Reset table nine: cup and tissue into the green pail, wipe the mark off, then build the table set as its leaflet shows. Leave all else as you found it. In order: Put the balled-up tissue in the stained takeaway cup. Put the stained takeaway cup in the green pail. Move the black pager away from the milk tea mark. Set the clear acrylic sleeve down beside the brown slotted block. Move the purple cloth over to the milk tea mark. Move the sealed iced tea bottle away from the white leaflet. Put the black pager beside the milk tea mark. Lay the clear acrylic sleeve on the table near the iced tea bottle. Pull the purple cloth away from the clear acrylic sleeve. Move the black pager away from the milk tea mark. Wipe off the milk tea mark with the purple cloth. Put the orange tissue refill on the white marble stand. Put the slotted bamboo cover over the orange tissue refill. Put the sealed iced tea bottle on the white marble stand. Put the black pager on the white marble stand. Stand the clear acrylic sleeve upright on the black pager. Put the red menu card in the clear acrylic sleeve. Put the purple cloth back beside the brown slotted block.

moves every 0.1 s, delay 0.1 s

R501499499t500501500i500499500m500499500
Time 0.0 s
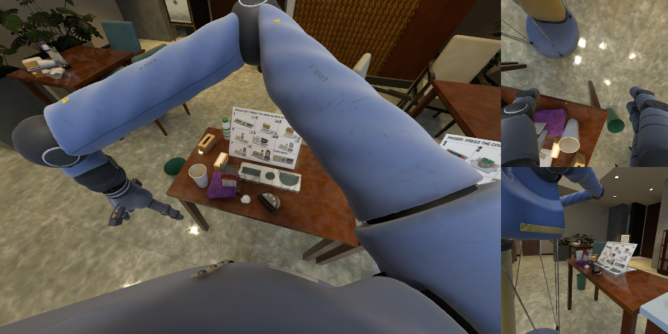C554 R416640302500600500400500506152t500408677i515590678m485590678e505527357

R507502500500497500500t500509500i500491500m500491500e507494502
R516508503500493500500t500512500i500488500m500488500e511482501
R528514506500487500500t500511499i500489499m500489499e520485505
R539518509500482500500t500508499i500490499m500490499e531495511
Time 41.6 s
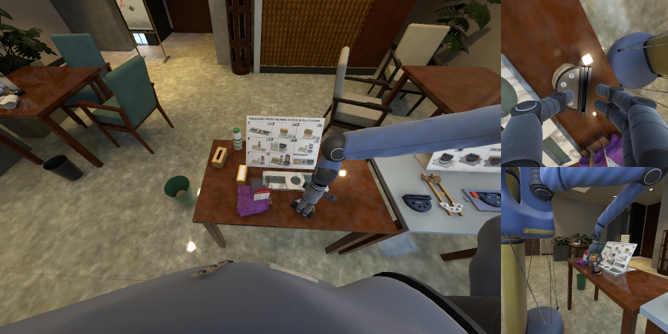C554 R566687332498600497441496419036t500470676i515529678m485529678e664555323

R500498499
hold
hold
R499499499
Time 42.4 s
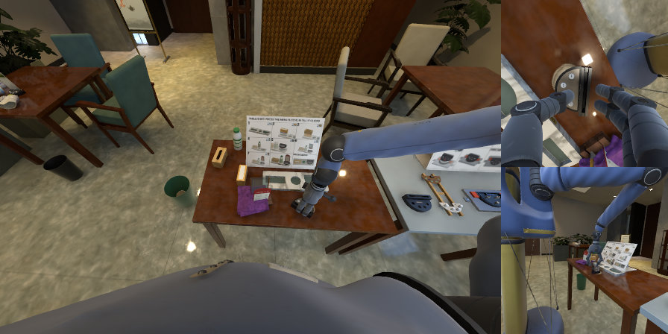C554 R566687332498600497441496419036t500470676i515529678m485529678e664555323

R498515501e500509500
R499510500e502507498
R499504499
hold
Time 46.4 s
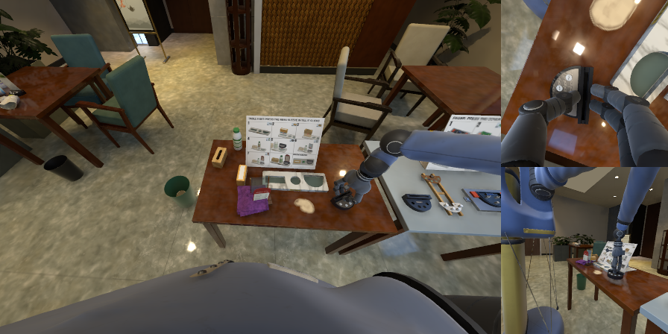C554 R616687347498600503463496593015t500482676i515519677m485519678e690553280

R522505505500527500500e504502489
R517503504500521500500
R511502502501514499500
R505500501501507499500
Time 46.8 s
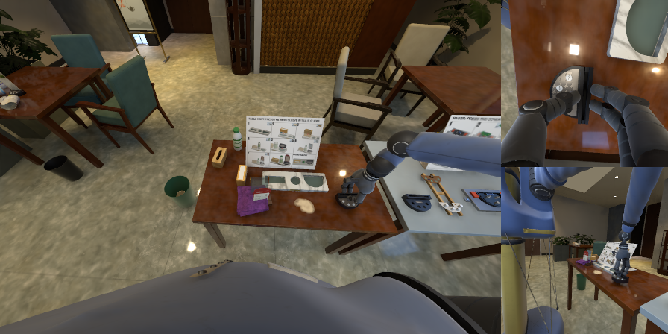C554 R625690349499600504499496600015t500482676i515519677m485519678e691554276

hold
hold
R498498499500500500500
R499499499
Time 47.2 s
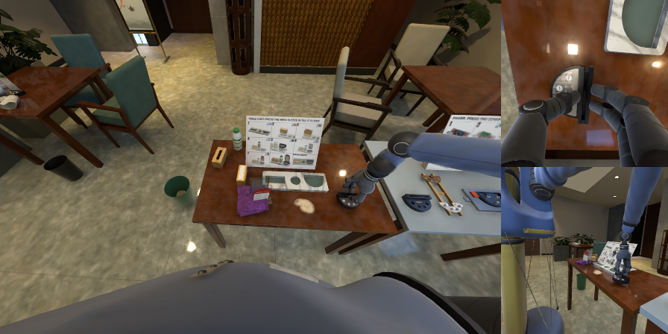C554 R626690349500600504503496600015t500482676i515519677m485519678e691555275

R499503499
R499506498
R499508498500501500500
R499507499
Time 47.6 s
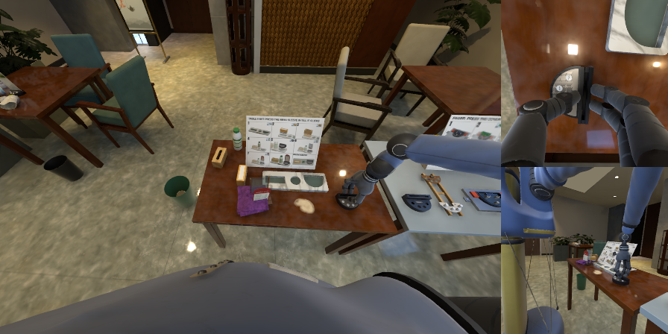C554 R626693349500600504504496600015t500482676i515519677m485519678e691555275

hold
hold
hold
Rt500516494i500487496m500487496
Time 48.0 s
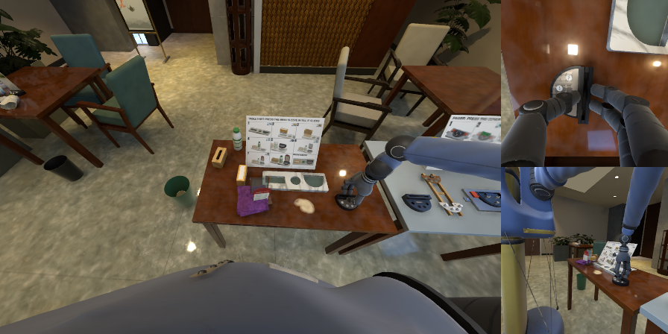C554 R626694349500600504504496600015t500482676i515519677m485519678e691556276

R499497499t500505498i500496499m500496499
Rt500499500i500501500m500501500
Rt500498500i500502500m500502500
Rt500497500i500503500m500503500
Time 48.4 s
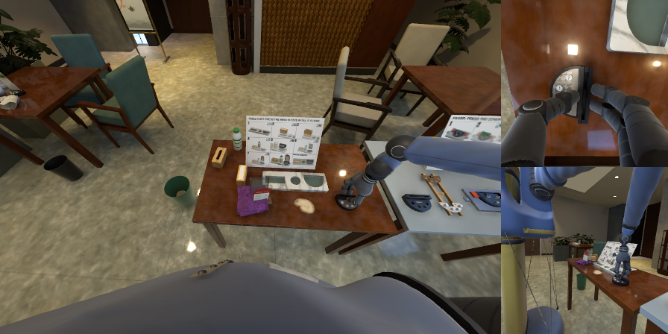C554 R626694349500600504504496600018t500480676i515521678m485520678e691556276

Rt500496500i500504500m500504500
Rt500492500i500507500m500507500
Ri500505500
hold
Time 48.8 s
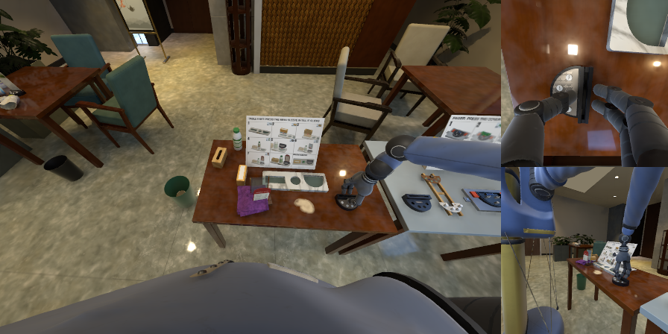C554 R626694349500600504504496600030t500473676i515526678m485526678e691556276

Rt500501500i500499500m500498500
R498490500t500504500i500496500m500495500
R496479500
R487474500500491500500t500504500i500496500m500495500
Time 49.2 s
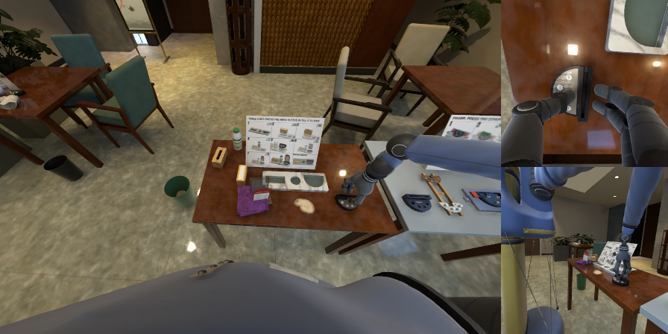C554 R626691349500600504504496600029t500474676i515525678m485525678e691556275

R474474501500478500500t500501500i500499500m500499500e497489511
R464474502500470501500t500506498i500495499m500495498
R460474503500468501500t500499500i500501500m500499500
R460475503501468501500t500505499i500496499m500496499
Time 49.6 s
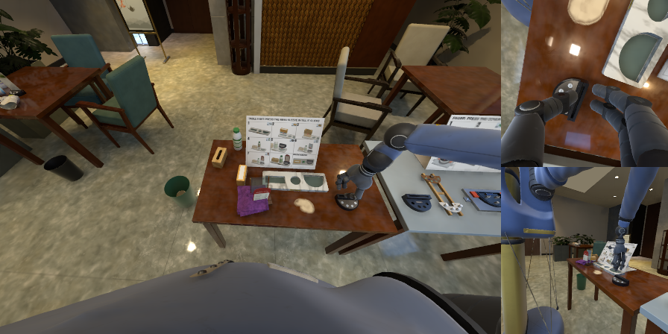C554 R616682350498600505476495597023t500477676i515523678m485522678e690551279

R459475502501467501500t500508497i500493498m500493498e490491524
R459474502500467501500t500498501i500501501m500501501e488488527
R459474503500467501500t500497502i500502501e487488527
R459477503501467501500e487488526
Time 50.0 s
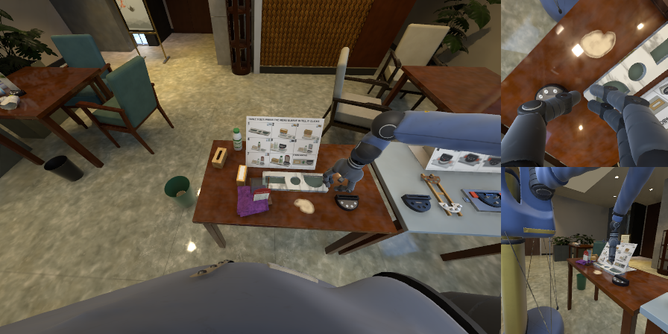C554 R596670351494600504428493569016t500480675i515519677m485518677e685548290

R459478502501467501500
R459479503500468501500
R460482502500468501500
R460483503500467502500e481489528
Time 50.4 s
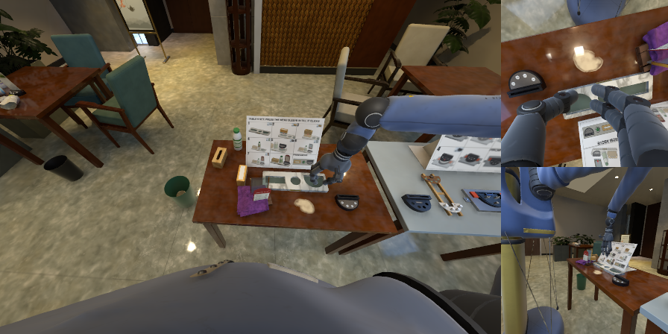C554 R581662352492600502405492531021t500478677i515521678m485521678e678542304

R459486503500467502500e477487531
R459488503500468501500
R459489503499468501500
R459491502499467501500
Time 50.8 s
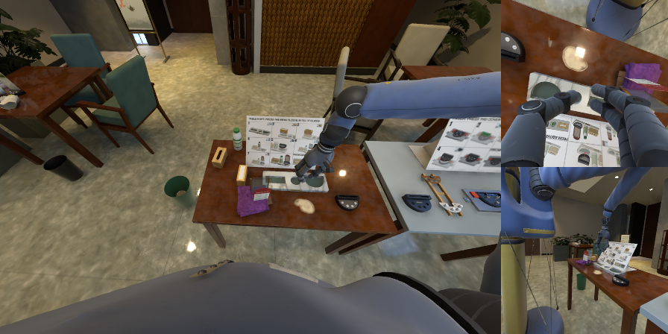C554 R561655353490599497404490476021t500478677i515521678m485521678e667536319

R459492503499467501500
R459494503499468501500e465493533
R459497502499468502500e463492531
R459498502499467502500
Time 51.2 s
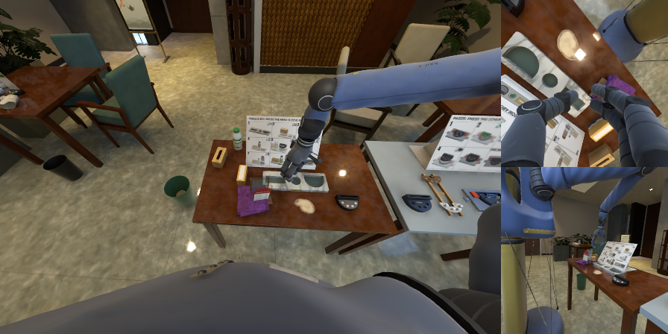C554 R544653355492599491427488432021t500478677i515521678m485521678e651533335

R459499502499467501500
R459499503499467501500
R459499503499468501500e455493527
R460498502499469501500
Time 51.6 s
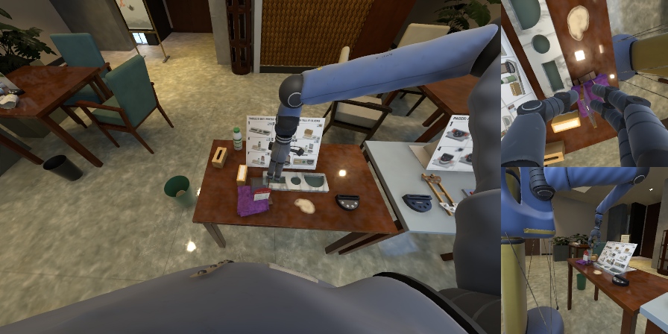C554 R527653356496599486470485406021t500478677i515521678m485521678e632530349

R463498501500471501500
R472502501500478501500
R484506500500488501500
R493506499500495500500
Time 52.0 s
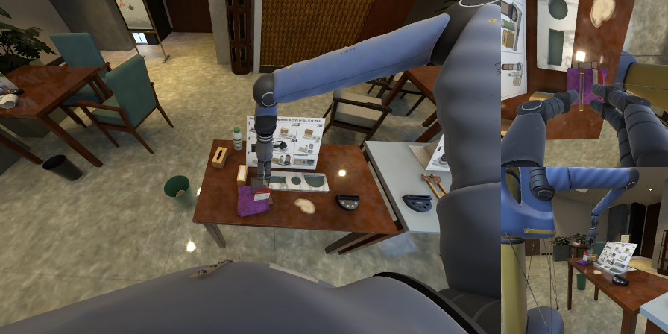C554 R514653357501599484507484402021t500478677i515521678m485521678e613528358

R498502499500498500500
hold
hold
R497505500
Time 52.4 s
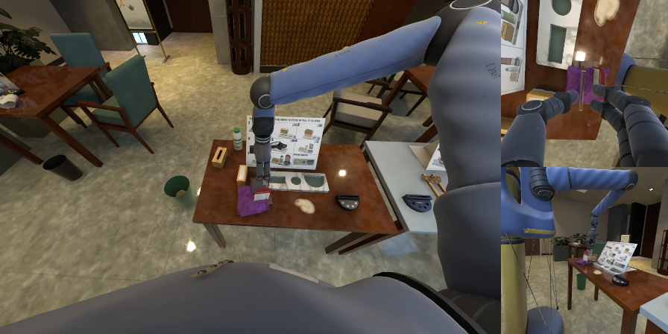C554 R513655357501599484511484402021t500478677i515521678m485521678e610529359

R497511501500501499500
R498515500
R499516499
R499514497e499509502
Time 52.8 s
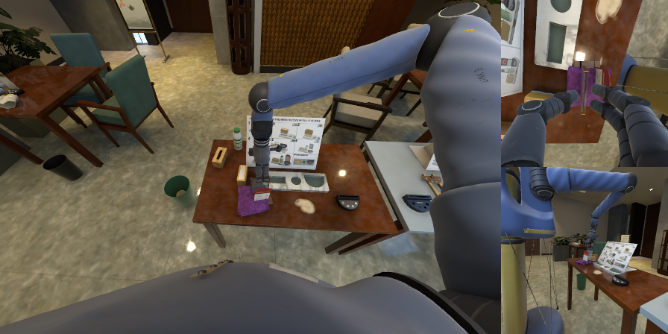C554 R512660357502599484509484402021t500478677i515521678m485521678e609532360

R499510497
R499505498
hold
hold
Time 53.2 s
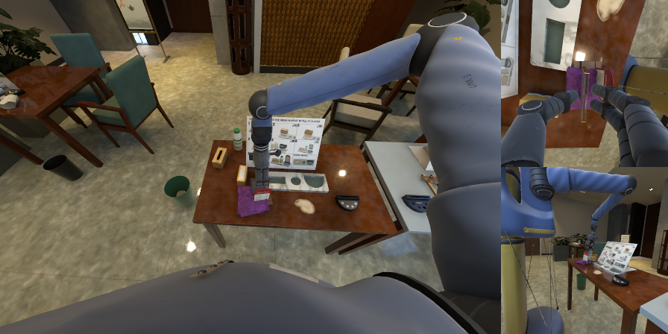C554 R512665356502599484510484402021t500478677i515521678m485521678e608536361

Rt500505500i500497500m500495500
Ri500496500m500494500
Rt500505500
Rt500505500i500496501m500494500
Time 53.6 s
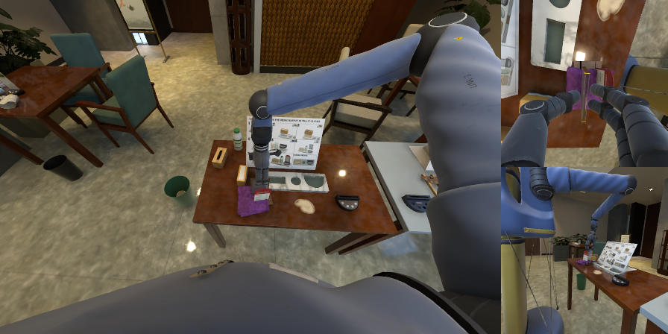C554 R512665356502599484510484402015t500481677i515519678m485518678e608536361

Rt500505500i500496500m500494500
Rt500505500i500495500m500494500
Rt500500499i500494500m500499500
Rt500500499i500495500m500499499
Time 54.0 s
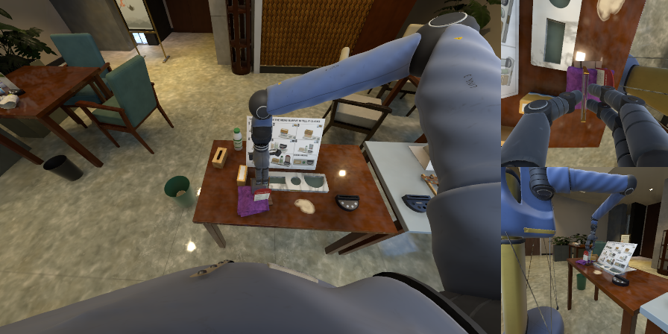C554 R512665356502599484510484402006t500485677i515514678m485513679e608536361

Rt500507497i500497498m500494497
Rt500517493i500493496m500487495
Rt500525489i500487493m500482492
Rt500524488i500484492m500480491
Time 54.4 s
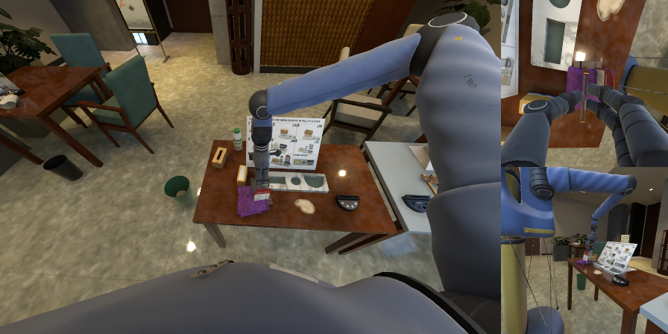C554 R512665356502599484510484402003t500486676i515513678m485512678e608536361

hold
R499495500
R499492500i500484493
R499490500
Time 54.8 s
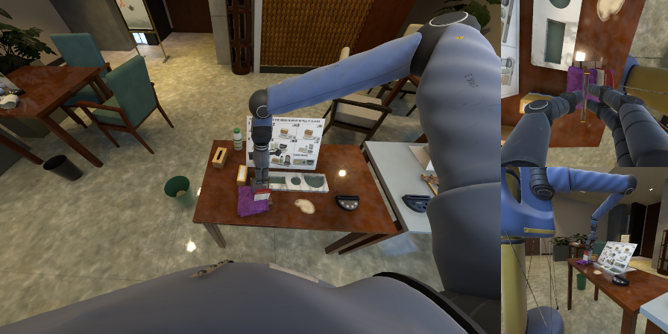C554 R512665357502599484510484402002t500487676i515513677m485512678e608535361

R499490500
R499493500
hold
hold
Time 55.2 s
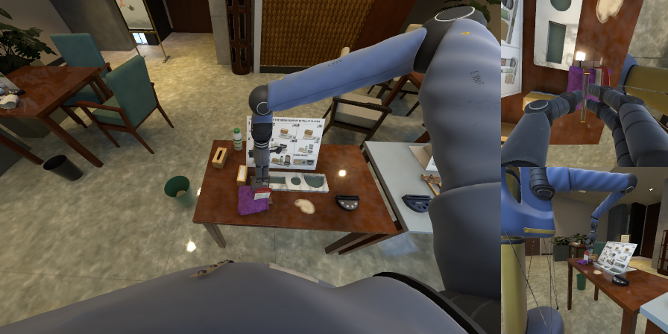C554 R512661357502599484510484402002t500487676i515513677m485512678e608533361

hold
hold
R499495499
R499492499
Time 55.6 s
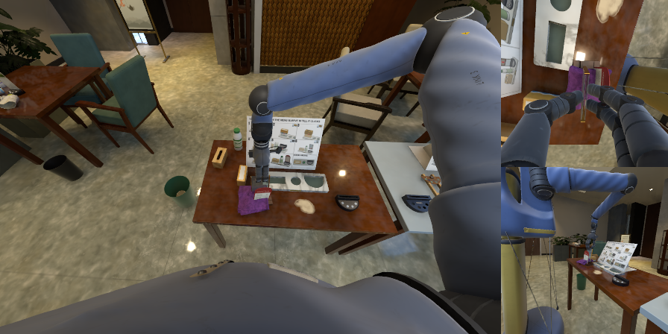C554 R512661357502599484510484402002t500487676i515513677m485512678e608533361

R499491499
R498492499
R498492499
R499492499
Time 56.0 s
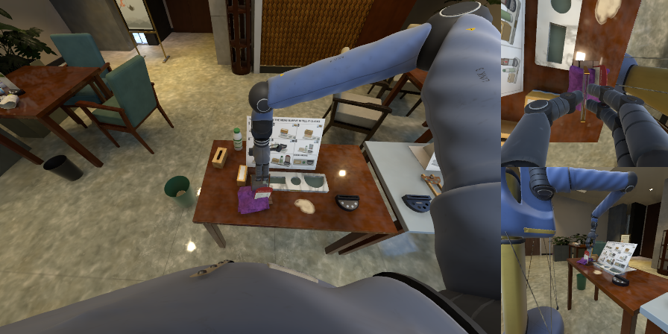C554 R512659357502599484509484402002t500487676i515513677m485512678e609532360

hold
hold
hold
hold
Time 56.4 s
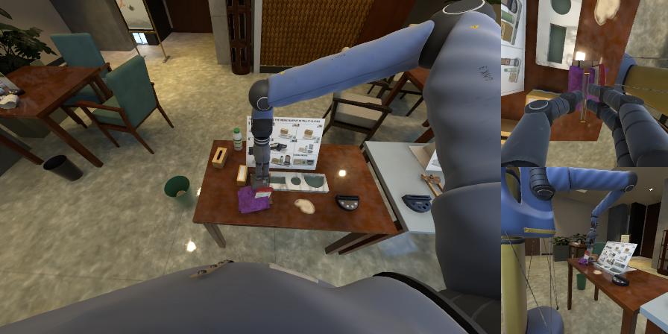C554 R512657357502599484510484402002t500487676i515513677m485512678e609531360

hold
hold
hold
hold
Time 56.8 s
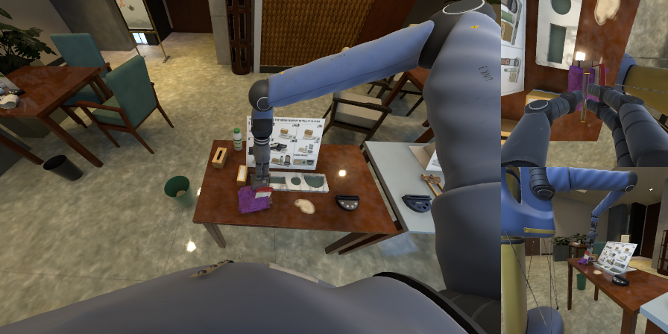C554 R512657357502599484510484402002t500487676i515513677m485512678e609531360

R496498499
R493498499
R492498498
R492499498
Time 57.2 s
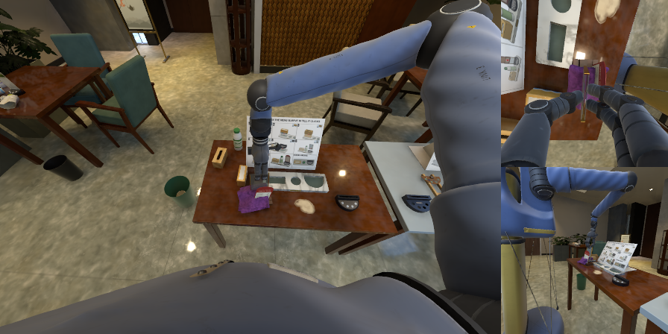C554 R510657357502599484509484402002t500487676i515513677m485512678e608531360

R492499498
R492498498
R492498498
R492499498
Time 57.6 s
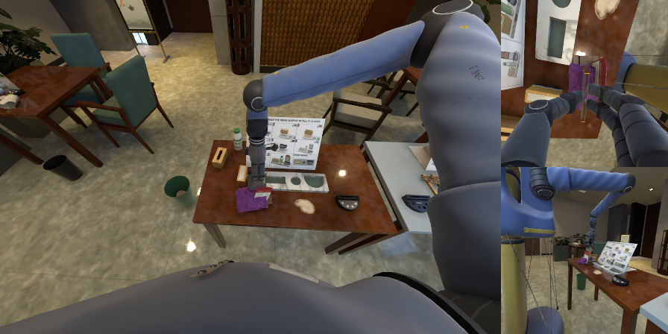C554 R508657356502599484510484402002t500487676i515513677m485512678e605531361

R492499498e497498501
R493499498
R495498498
hold
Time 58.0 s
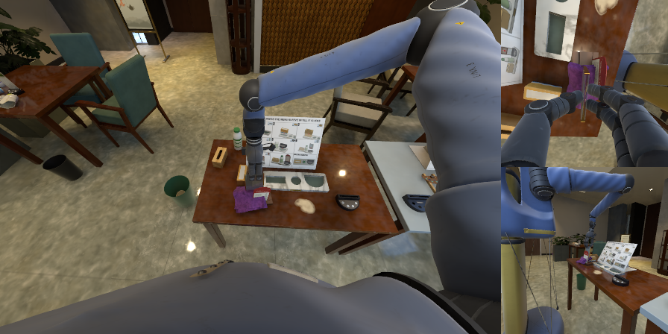C554 R505656356502599484510484402002t500487676i515513677m485512678e602530362

hold
hold
hold
R496499499
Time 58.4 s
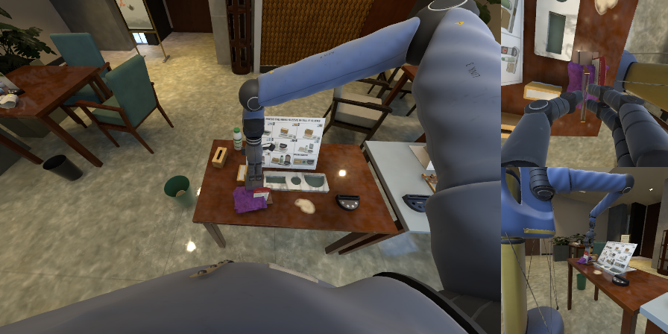C554 R505656356502599484510484402002t500487676i515513677m485512678e602529362

R492499498
R491498498
R491498498
R491499498
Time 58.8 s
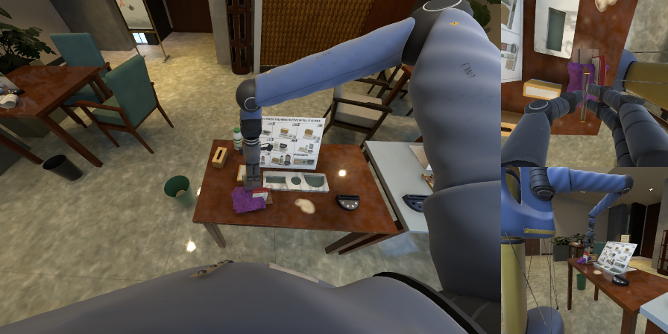C554 R502656355502599484510484402002t500487676i515513677m485512678e600530363

R491499498
R491498498
R491498498
R491499498
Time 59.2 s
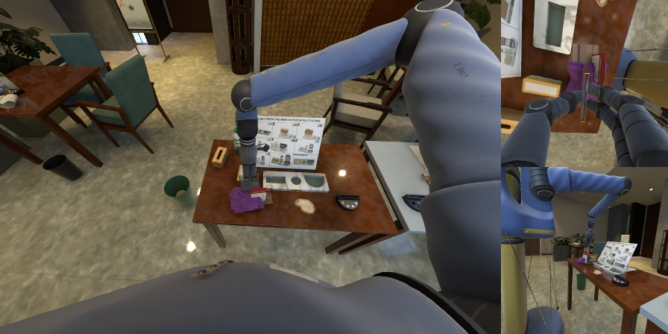C554 R499656355502599484509484402002t500487676i515513677m485512678e597530364

R491499498
R494499498
hold
hold
